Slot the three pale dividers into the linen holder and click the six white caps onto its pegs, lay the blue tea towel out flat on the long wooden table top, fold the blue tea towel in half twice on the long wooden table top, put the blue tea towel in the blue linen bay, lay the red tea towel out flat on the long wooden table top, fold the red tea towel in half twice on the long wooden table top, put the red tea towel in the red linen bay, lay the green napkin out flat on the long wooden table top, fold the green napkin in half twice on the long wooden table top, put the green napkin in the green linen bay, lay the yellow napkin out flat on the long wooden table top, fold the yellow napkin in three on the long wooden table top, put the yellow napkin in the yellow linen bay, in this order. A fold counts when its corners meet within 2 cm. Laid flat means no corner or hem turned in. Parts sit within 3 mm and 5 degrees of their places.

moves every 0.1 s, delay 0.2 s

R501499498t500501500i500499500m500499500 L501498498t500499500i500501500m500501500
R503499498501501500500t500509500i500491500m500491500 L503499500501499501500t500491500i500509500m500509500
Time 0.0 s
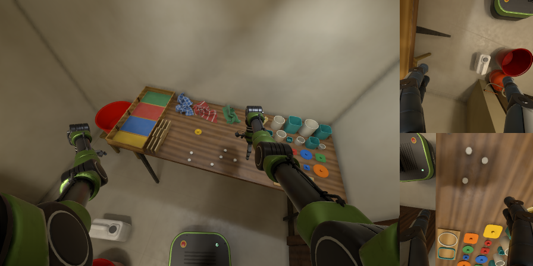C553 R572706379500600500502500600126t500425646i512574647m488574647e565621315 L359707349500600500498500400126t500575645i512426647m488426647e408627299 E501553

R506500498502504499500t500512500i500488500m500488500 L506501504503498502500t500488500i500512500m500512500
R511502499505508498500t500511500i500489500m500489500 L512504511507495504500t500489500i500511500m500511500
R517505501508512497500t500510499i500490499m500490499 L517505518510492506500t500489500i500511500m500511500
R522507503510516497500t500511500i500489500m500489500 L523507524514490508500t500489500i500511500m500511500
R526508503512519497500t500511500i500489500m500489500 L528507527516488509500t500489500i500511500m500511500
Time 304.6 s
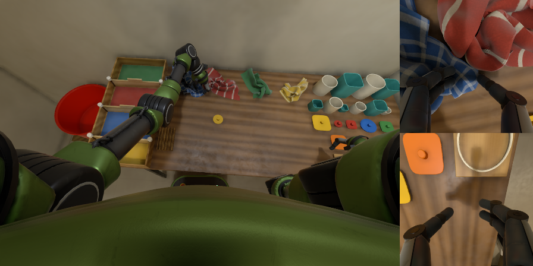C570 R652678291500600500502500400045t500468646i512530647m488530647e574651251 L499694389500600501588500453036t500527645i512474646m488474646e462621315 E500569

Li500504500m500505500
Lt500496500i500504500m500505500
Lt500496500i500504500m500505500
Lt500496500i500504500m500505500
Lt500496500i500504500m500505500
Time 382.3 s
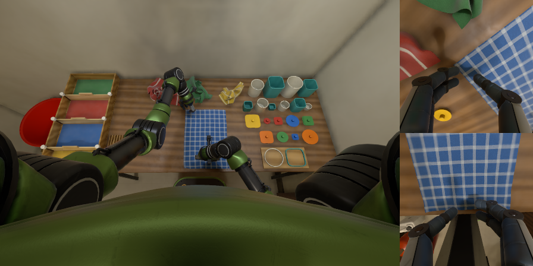C569 R507699294500600503600500508030t500476645i512523646m488523646e570643218 L481709372500600499573499431024t500521646i512480647m488480647e452632302 E500569

R465509490498476499500
R463511491499476500500
R462513492499476500500
R461514491499476500500
R462514491499477500500
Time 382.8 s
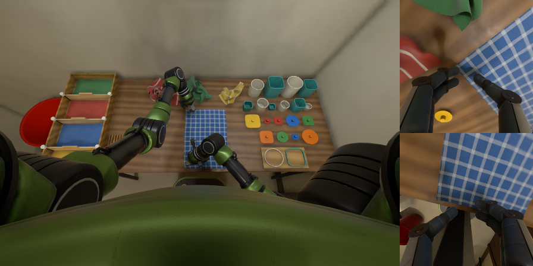C569 R494703290501600501592499539030t500476645i512523646m488523646e567647230 L481709373500600499572499431024t500521646i512480647m488480647e453631303 E500569

R465512491500478501500
R471509492500482501500
R479507494500487501500
R487504496
R494502498500496500500
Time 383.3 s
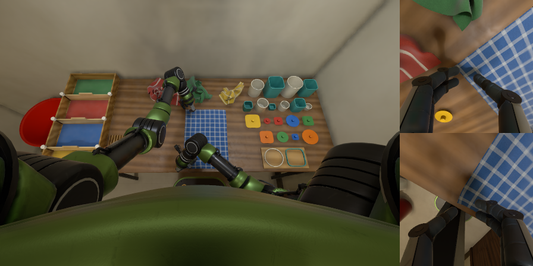C569 R480708288500600501577499564030t500476645i512523646m488523646e560649241 L481709373500600499572499431024t500521646i512480647m488480647e453631303 E500569

hold
hold
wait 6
R500501499 L500501499
R500503499 L500503499
R500507499 L501507499
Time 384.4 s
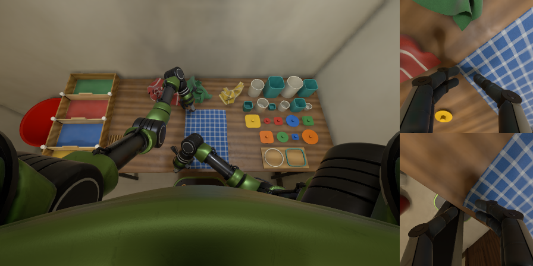C569 R478709287500600500574499567030t500476645i512523646m488523646e557649244 L481709373500600499572499431024t500521646i512480647m488480647e453631303 E500569

R501511499 L501510499
R501514499 L501513499
R501516499 L501515498
R501516499 L501515498
R501515499 L501514499
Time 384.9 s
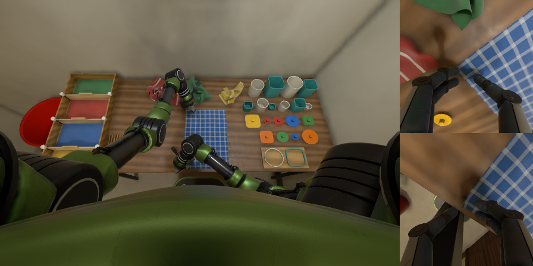C569 R478712287500600500574499567030t500476645i512523646m488523646e557649244 L481712373500600499573499431024t500521646i512480647m488480647e453631304 E500569

R500512499 L501511499
R500509499 L501508499
hold
L500502499
hold
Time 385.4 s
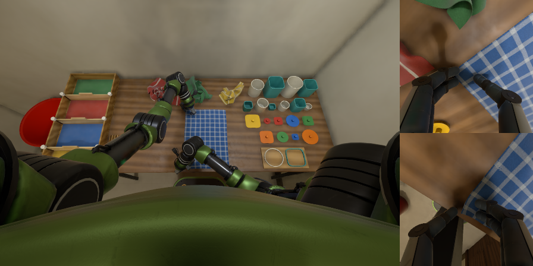C569 R478717287500600500574499567030t500476645i512523646m488523646e557649244 L482718372500600499573499431024t500521646i512480647m488480647e454629306 E500569

hold
hold
R501500501t500504500i500496500m500496500 L501501498t500495500i500504500m500504500
R502500501t500505500 L502501497
R503500502i500496500m500496500 Lt500495500i500504500m500504500
R503501502t500505500i500495500m500496500 L502501496t500495500i500504500m500504500
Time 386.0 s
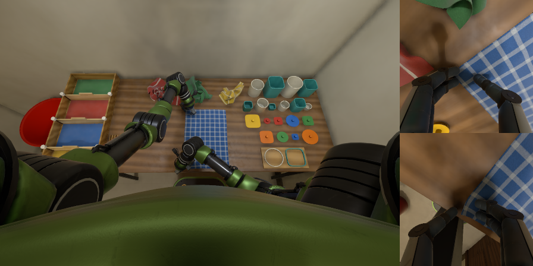C569 R478718287500600500574499568029t500476645i512523646m488523646e557649244 L482718373500600499572499431023t500521646i512481646m488481646e454628307 E500569

R503501502t500505500m500496500 L502501496t500495500i500504500m500504500
R503500501t500505500i500496500m500496500 L502501496t500495500i500504500m500504500
R503500501t500505500i500496500m500496500 L502501496t500495500i500504500m500504500
R503500501t500505500i500496500m500496500 L502501496t500495500i500504500m500504500
R502500502t500505500i500496500m500496500 L502501496t500495500i500504500m500504500
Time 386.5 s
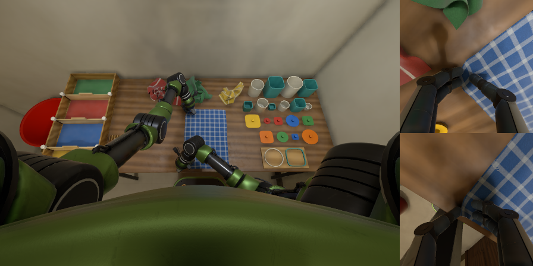C569 R479718288500600501574499567015t500484645i512516646m488516646e557649244 L483718372500600499572499431009t500513646i512487646m488487646e454629306 E500569

R502500502t500505500i500496500m500496500 Lt500495500i500504500m500504500
Rt500505500i500496500m500496500 L501501497t500495500i500504500m500505500
Rt500505500i500496500m500496500 L500501498t500495500i500504500m500505500
Rt500505500i500496500m500496500 Lt500494500i500505500m500505500
Rt500505500i500495500m500496500 Li500505500m500505500
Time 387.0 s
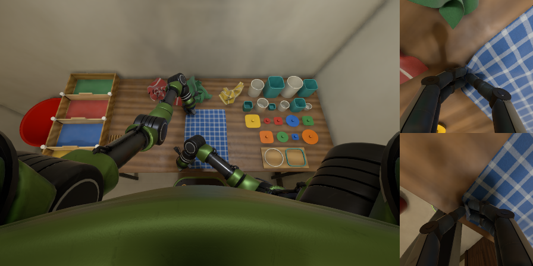C569 R480718289500600500574499568002t500491645i512511646m488511646e557649244 L484718371500600499572499431000t500507646i512492647m488492647e454630305 E500569

Rt500506500i500494500m500495500 Lt500499500i500505500m500506500
Rt500502499i500493499m500494499 Lt500496498i500502499m500502499
Ri500498499m500493499 Lt500492497i500505498m500505498
Rt500508497i500494498m500495498 Lt500491496i500506497m500506497
Rt500511496i500493497m500494497
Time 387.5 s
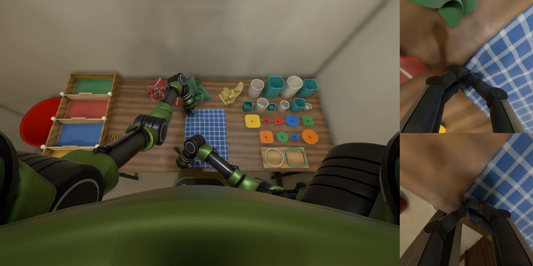C569 R483721290500600501573499569000t500493647i512510648m488510648e560653246 L485721372500600499573499432000t500505647i512495647m488495647e456633306 E500569

hold
R500501499 L499501499i500505498
R501499499 L500500499
R502497499 L500497499
R502494499 L501494498
R503490499 L502490498
R503488499 L504487498
R503488498 L504487498
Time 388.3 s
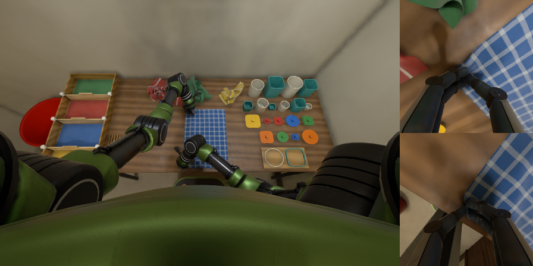C569 R484719290500600500573499568000t500494647i512510648m488511648e561652245 L486720371500600499573499432000t500503646i512496647m488496647e457633305 E500569

R503490499 L503489499
R502493499
Lt500502500i500500499m500500499
hold
L501498499i500501500
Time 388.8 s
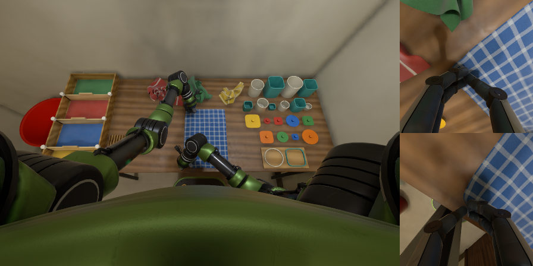C569 R482713289500600500574499567000t500494647i512510648m488511648e558649242 L485713371500600499572499431000t500503646i512496647m488496647e454631303 E500569

Lt500499499i500502500m500502500
Lt500498498i500503499m500503499
L500499499t500498499i500502499m500502500
hold
Lt500497499i500502499m500502499
Lt500498499
R500499498 Li500501499m500501499
Lm500501499
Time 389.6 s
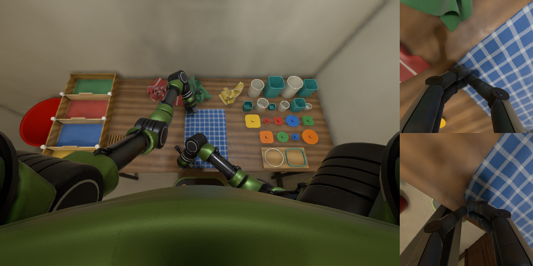C569 R482712289500600500574499567000t500494647i512510648m488511648e558649242 L485713371500600499572499431000t500505646i512496646m488496647e454632302 E500569

Lt500497498i500502499m500502499
R500500499 Li500503499m500503499
Lt500496498
Li500504499m500504499
hold
Li500503499m500503499
Lt500497499i500502499m500502499
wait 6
L499498499t500498499i500501499m500501499
L499497498t500506500i500493500m500493500
L498496498t500517501i500482501m500486500
L498496497t500518500i500478500m500481500
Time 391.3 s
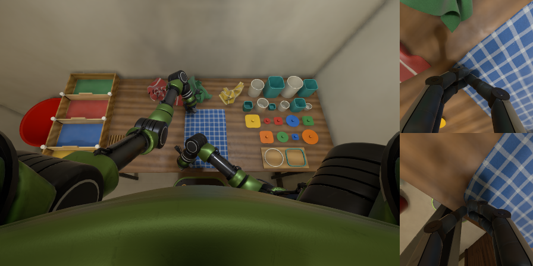C569 R482712289500600500574499567000t500494647i512510648m488511648e558649242 L485713371500600499572499431000t500505645i512496646m488496646e454632302 E500569

L498496497t500519500i500481500m500481500
L498497496i500489500
hold
Lt500502500
hold
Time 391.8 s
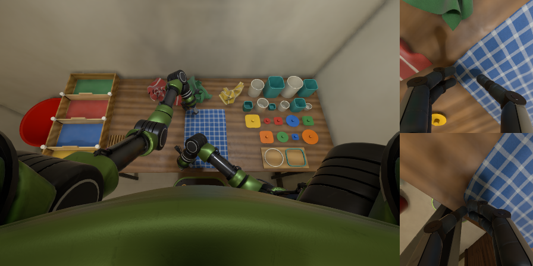C569 R482712289500600500574499567000t500494647i512510648m488511648e558649242 L484712370500600499573499431037t500528645i512473647m488474646e454633301 E500569

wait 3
L500501499
L501503498
L501507498
L502511497
L502514496
L502514496
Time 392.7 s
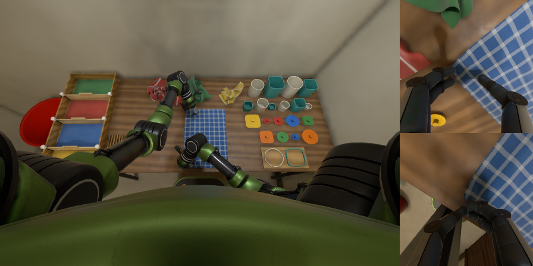C569 R482712289500600500574499567000t500494647i512510648m488511648e558649242 L484713370500600499573499431040t500529645i512472647m488472646e454633301 E500569

L502512497
L501509497
L501505498
hold
hold
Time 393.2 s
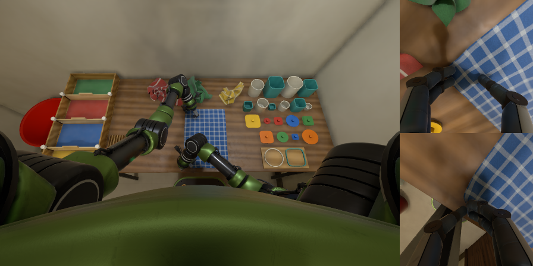C569 R482712289500600500574499567000t500494647i512510648m488511648e558649242 L485718369500600499573499431040t500529645i512472647m488472646e454632302 E500569

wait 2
Lt500498500i500501500m500501500
Lt500495500i500505500m500504500
hold
Lt500495500m500504500
L500501497t500495500i500504500m500504500
Lt500495500i500504500m500504500
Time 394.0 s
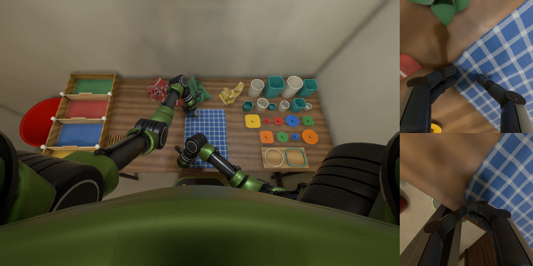C569 R482712289500600500574499567000t500494647i512510648m488511648e558649242 L485718369500600500573500431034t500526645i512475646m488475646e455632302 E500569

L501502497t500495500i500504500m500504500
Lt500495500i500504500m500504500
L501501497t500495500i500504500m500504500
Lt500495500i500504500m500504500
L501501497t500495500i500504500m500504500
